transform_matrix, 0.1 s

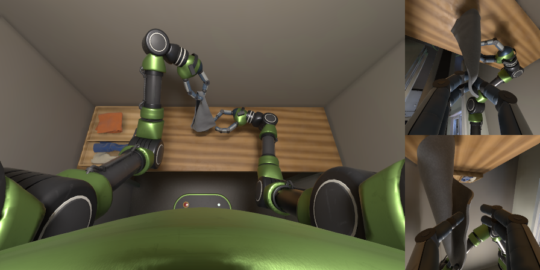R 484 -70 172, -25 95 -17, -96 -27 -11, 29, tips 0 -24 145, 12 22 147, -12 23 147. L 512 7 360, -38 -33 -86, 42 -89 16, 0, tips 0 8 146, 12 -5 148, -12 -4 147. Base. Head 0 66. Camera 94 0 918, 41 0 -91, 0 -100 0
right matrix: 0.153 -0.956 -0.250 0.484 -0.136 -0.271 0.953 -0.070 -0.979 -0.112 -0.172 0.172; gripper: 0.029; thumb: 0.000 -0.024 0.145; index: 0.012 0.022 0.147; middle: -0.012 0.023 0.147
left matrix: 0.823 0.425 -0.378 0.512 0.308 -0.892 -0.331 0.007 -0.478 0.156 -0.865 0.360; gripper: 0.000; thumb: 0.000 0.008 0.146; index: 0.012 -0.005 0.148; middle: -0.012 -0.004 0.147
base: 0.000 0.000 0.000
head: 0.001 1.150

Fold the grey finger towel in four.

right matrix: 0.152 -0.957 -0.246 0.478 -0.134 -0.267 0.954 -0.048 -0.979 -0.112 -0.169 0.167; thumb: 0.000 -0.024 0.146; index: 0.012 0.023 0.147
left matrix: 0.823 0.425 -0.378 0.512 0.308 -0.892 -0.331 0.007 -0.478 0.156 -0.864 0.360; thumb: 0.000 -0.022 0.127; index: 0.012 0.019 0.133; middle: -0.012 0.017 0.134
head: 0.002 1.149
